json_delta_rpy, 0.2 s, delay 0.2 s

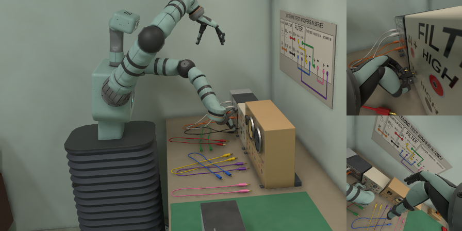R 454 -141 1306, -5 10 -99, 100 -7 -6, 81, tips 13 -10 103, 18 89 104, 3 90 105. L 572 37 841, 58 7 -81, 12 -99 1, 1, tips 12 -29 89, 16 -47 91, 5 -37 53. Base. Camera 293 -1737 1562, -1 94 -33, 100 -2 -9

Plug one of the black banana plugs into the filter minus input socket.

{"left": {"position": {"x": 0.0, "y": -0.4, "z": -0.2}, "grip": 0.00}}
